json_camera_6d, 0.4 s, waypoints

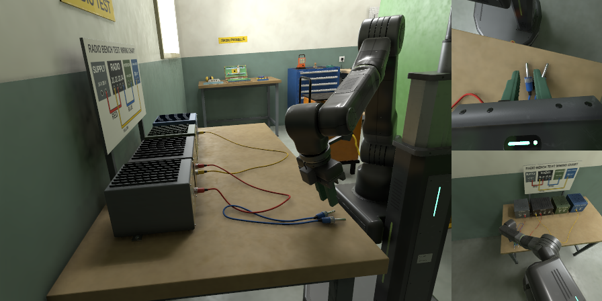R 260 120 705, 38 82 42, 38 28 -88, 23. Base. Camera 414, -6 -94 -33
{"arm": {"position": [0.260, 0.120, 0.705], "rotation": [0.846, -0.492, 0.204, 0.377, 0.283, -0.882], "gripper": 0.023}, "base": [0.000, 0.000, 0.000]}

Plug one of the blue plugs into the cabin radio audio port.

{"arm": {"position": [0.265, 0.128, 0.708], "rotation": [0.841, -0.496, 0.215, 0.390, 0.281, -0.877], "gripper": 0.023}, "base": [0.000, 0.000, 0.000]}
